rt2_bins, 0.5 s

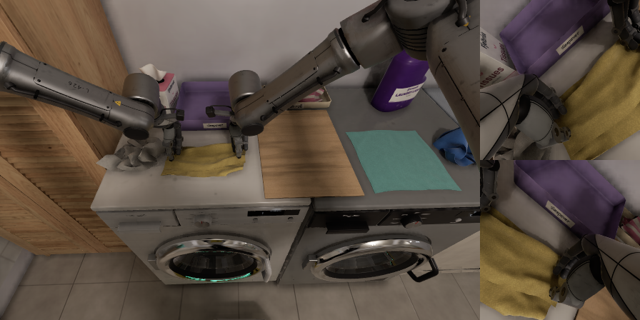R 633 8 22, -34 -3 -94, 93 9 -34, 22, tips 15 31 134, 24 68 135, 6 70 135, -11 71 132. L 621 206 21, -34 3 -94, -94 8 34, 22, tips 15 -31 134, 25 -69 135, 6 -69 134, -12 -71 131. Base. Head 0 49. Camera 134 1 552, 66 0 -75, 0 -100 0

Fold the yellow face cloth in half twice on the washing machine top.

0 125 128 125 133 79 127 193 128 127 128 129 132 128 128 129 128 128 129 128 125 129 125 123 79 129 191 128 129 129 128 125 128 128 126 128 128 128 128 128 128 128 128 128
